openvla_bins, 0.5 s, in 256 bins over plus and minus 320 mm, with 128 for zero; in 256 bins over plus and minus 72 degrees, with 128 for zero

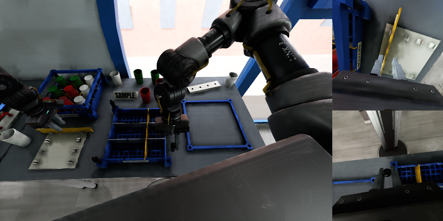R 26 135 467, 7 90 42, -99 12 -8, 19. L -494 70 586, 1 58 81, 8 81 -58, 26. Base. Head -17 54. Camera 1450, 0 -58 -81

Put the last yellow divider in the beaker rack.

122 142 132 128 120 117 0 125 131 131 128 129 131 61 128 128 128 128 128
